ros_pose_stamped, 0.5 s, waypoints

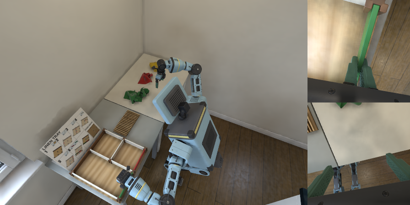R 473 -266 1120, 0 0 -100, 0 -100 0, 110. L 330 573 843, 0 0 -100, -100 -4 0, 7. Base. Camera 51 791 2191, 26 -59 -77, -89 -45 4
right_pose: {position: {x: 0.4731, y: -0.2665, z: 1.1201}, orientation: {x: -1.000, y: 0.000, z: 0.000, w: 0.000}}
right_gripper: {position: 0.1100}
left_pose: {position: {x: 0.3299, y: 0.5729, z: 0.8433}, orientation: {x: -0.720, y: 0.694, z: -0.001, w: 0.002}}
left_gripper: {position: 0.0073}
base: {forward: 0.0000, left: 0.0000, turn_left: 0.000}

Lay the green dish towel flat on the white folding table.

right_pose: {position: {x: 0.4736, y: -0.2658, z: 1.1201}, orientation: {x: -1.000, y: 0.000, z: 0.000, w: 0.000}}
left_pose: {position: {x: 0.3297, y: 0.5728, z: 0.8378}, orientation: {x: -0.719, y: 0.695, z: -0.002, w: 0.000}}
left_gripper: {position: 0.0193}
